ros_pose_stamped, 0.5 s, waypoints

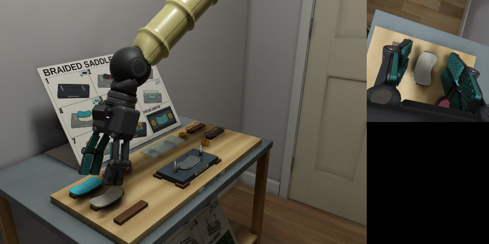R 673 -85 99, 9 44 -89, 98 -21 0, 61. Camera 262 397 460, 39 -84 -37, -91 -41 0
pose: {position: {x: 0.6732, y: -0.0851, z: 0.0993}, orientation: {x: -0.758, y: -0.610, z: -0.179, w: 0.147}}
gripper: {position: 0.0605}

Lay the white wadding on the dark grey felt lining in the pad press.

pose: {position: {x: 0.6756, y: -0.0834, z: 0.0541}, orientation: {x: -0.760, y: -0.607, z: -0.182, w: 0.142}}
